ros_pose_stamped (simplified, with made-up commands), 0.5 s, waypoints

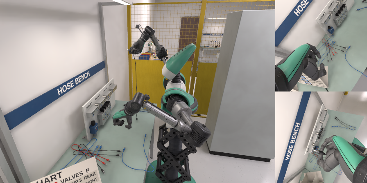R 388 -57 683, 57 69 -45, 24 -66 -71, 1, tips 17 35 106, 20 56 108, 7 45 62, -10 44 55, -22 43 50. L 290 483 380, 0 0 -100, -91 42 0, 10, tips 17 -29 107, 18 -65 108, 6 -44 74, -10 -40 66, -21 -39 60. Base. Camera 81 1137 886, 18 -90 -40, -98 -20 -1
right_pose: {position: {x: 0.3883, y: -0.0571, z: 0.6834}, orientation: {x: -0.852, y: 0.015, z: -0.326, w: 0.409}}
right_gripper: {position: 0.0007}
right_thumb: {thumb_x: 0.0171, thumb_y: 0.0349, thumb_z: 0.1063}
right_index: {index_x: 0.0201, index_y: 0.0561, index_z: 0.1076}
right_middle: {middle_x: 0.0066, middle_y: 0.0453, middle_z: 0.0618}
right_ring: {ring_x: -0.0099, ring_y: 0.0438, ring_z: 0.0549}
right_little: {little_x: -0.0222, little_y: 0.0425, little_z: 0.0501}
left_pose: {position: {x: 0.2902, y: 0.4825, z: 0.3801}, orientation: {x: 0.538, y: -0.843, z: 0.001, w: 0.000}}
left_gripper: {position: 0.0099}
left_thumb: {thumb_x: 0.0174, thumb_y: -0.0294, thumb_z: 0.1067}
left_index: {index_x: 0.0176, index_y: -0.0649, index_z: 0.1079}
left_middle: {middle_x: 0.0063, middle_y: -0.0436, middle_z: 0.0743}
left_ring: {ring_x: -0.0098, ring_y: -0.0403, ring_z: 0.0660}
left_little: {little_x: -0.0213, little_y: -0.0392, little_z: 0.0597}
base: {forward: 0.0000, left: 0.0000, turn_left: 0.000}

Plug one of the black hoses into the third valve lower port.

right_gripper: {position: 0.0000}
right_thumb: {thumb_x: 0.0186, thumb_y: 0.0419, thumb_z: 0.1034}
right_index: {index_x: 0.0208, index_y: 0.0472, index_z: 0.1015}
right_middle: {middle_x: 0.0066, middle_y: 0.0453, middle_z: 0.0611}
right_ring: {ring_x: -0.0102, ring_y: 0.0433, ring_z: 0.0554}
right_little: {little_x: -0.0218, little_y: 0.0425, little_z: 0.0501}
left_pose: {position: {x: 0.2898, y: 0.4824, z: 0.3801}, orientation: {x: 0.538, y: -0.843, z: -0.004, w: 0.001}}
left_gripper: {position: 0.0097}
left_thumb: {thumb_x: 0.0173, thumb_y: -0.0291, thumb_z: 0.1060}
left_index: {index_x: 0.0172, index_y: -0.0648, index_z: 0.1074}
left_middle: {middle_x: 0.0061, middle_y: -0.0439, middle_z: 0.0748}
left_ring: {ring_x: -0.0104, ring_y: -0.0398, ring_z: 0.0658}
left_little: {little_x: -0.0209, little_y: -0.0398, little_z: 0.0594}
base: {forward: 0.0001, left: -0.0004, turn_left: 0.000}
